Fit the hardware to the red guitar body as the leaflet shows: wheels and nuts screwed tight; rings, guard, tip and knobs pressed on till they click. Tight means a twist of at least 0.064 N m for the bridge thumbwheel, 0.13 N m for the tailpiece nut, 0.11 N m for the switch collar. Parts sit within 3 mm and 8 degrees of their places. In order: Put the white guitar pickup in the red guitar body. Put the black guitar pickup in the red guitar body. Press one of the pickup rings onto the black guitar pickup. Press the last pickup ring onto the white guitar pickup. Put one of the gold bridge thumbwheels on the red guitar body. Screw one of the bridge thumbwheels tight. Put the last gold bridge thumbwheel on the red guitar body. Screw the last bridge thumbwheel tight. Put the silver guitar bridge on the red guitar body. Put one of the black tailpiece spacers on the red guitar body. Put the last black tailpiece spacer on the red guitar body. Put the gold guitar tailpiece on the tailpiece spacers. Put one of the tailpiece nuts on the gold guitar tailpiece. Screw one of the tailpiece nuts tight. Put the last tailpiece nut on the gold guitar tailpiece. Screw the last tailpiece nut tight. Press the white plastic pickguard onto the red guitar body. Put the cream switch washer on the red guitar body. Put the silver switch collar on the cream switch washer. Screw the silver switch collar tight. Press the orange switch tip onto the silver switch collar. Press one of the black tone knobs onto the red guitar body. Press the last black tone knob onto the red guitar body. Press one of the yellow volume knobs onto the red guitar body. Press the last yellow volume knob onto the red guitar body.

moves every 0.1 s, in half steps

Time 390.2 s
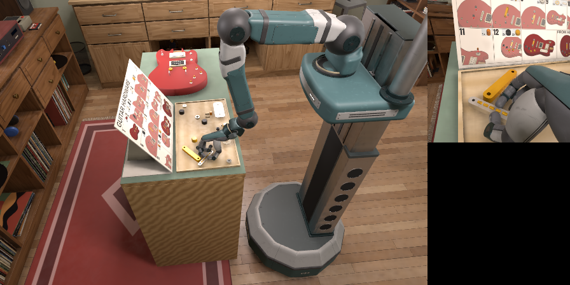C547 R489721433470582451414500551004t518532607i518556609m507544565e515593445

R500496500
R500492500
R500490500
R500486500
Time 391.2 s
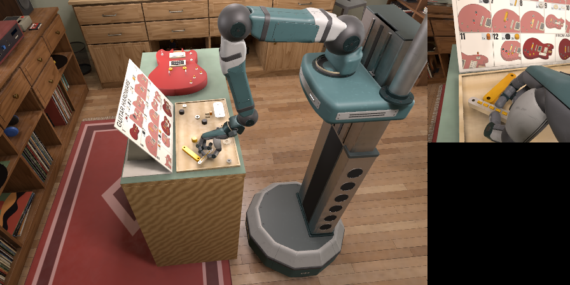C547 R489718433470582451414500552003t518532607i518557609m506544563e515590445

R495476523500506500500
R489466547500512500500
R480468577500520500500
R476476600500526500500
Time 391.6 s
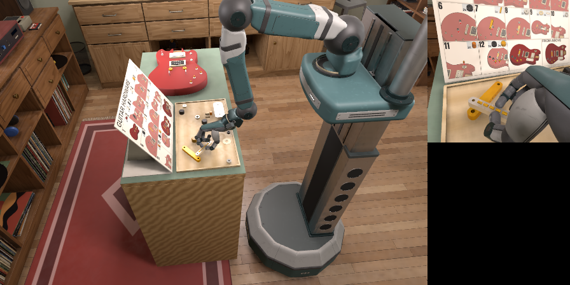C547 R486713442466582453419500558003t518532607i518557609m506544563e516584452

R473484609500526500500
R473488609500526500500
R475490610501526499500
R475490613501526499500
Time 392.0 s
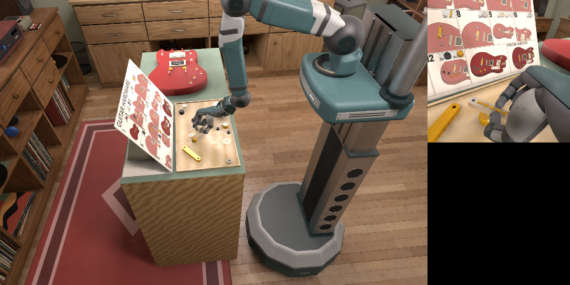C547 R481710464459582460431501573003t518532607i518557609m506544563e518581467

R473490614503524500500
R476490614503522500500
R476490614500522500500
R473490614500522500500
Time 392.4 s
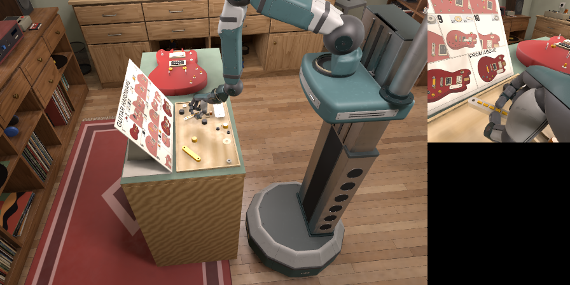C547 R475708487453582468444500583003t518532607i518557609m506544563e522579480

R473490614500520500500
R475488613501518499500t499502498i502492495m500501499
R476488614501518499500
R476490614501518501500
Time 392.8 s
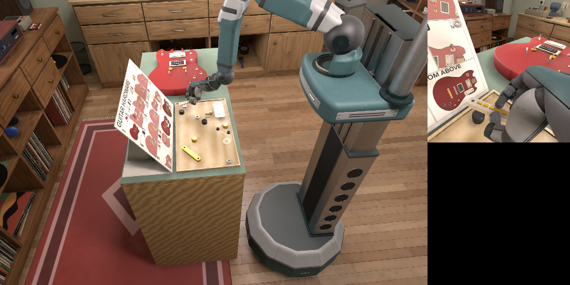C547 R469706510450583475456501590004t518532607i519556609m506545563e527578490

R476490614501516501500
R475490613501516499500
R475490613501514499500
R476490611501514499500
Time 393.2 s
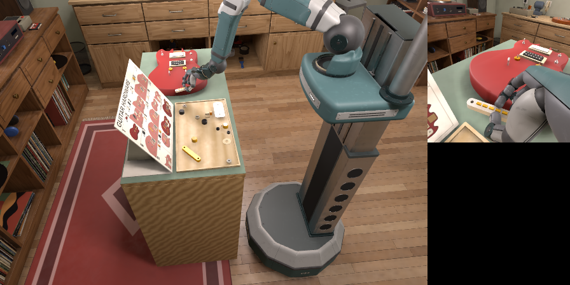C547 R463704532447583481466500594004t517532607i519556609m506545563e531581499

R476488614500514500500
R476488614500512500500
R476490611503512500500
R476490611503510500500
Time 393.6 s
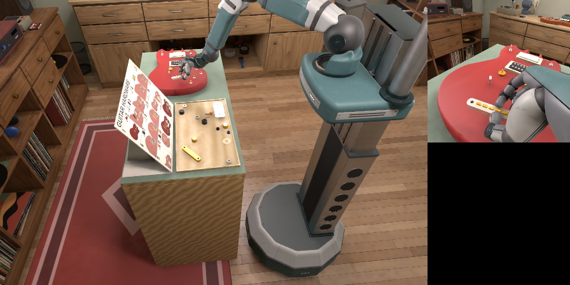C547 R457702555446583485474500597004t517532607i519556609m506545563e534587506

R476492611500510500500
R476494611500510500500
R476500609500510500500
R482508590501508501500
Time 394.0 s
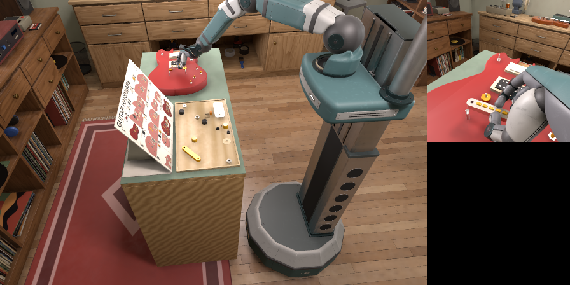C547 R452701578446583489481501598004t517532607i519556609m506545563e536599512

R488520560
R496520534501502501500
hold
R502502504
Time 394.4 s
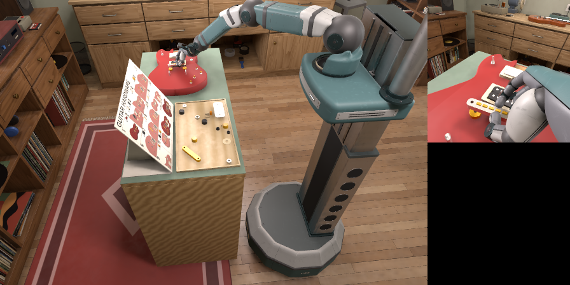C547 R450704586446583491483500599004t517532607i519556609m506545563e538611513

hold
hold
R500500500500500500500
hold
R501502499497504506500
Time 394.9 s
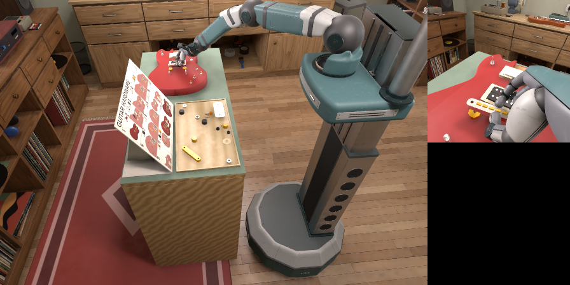C547 R450704586445583491484500599004t517532607i519556609m506545563e538611513

R504508498493512513500
R506514500492514514500
R506518500
R503516500
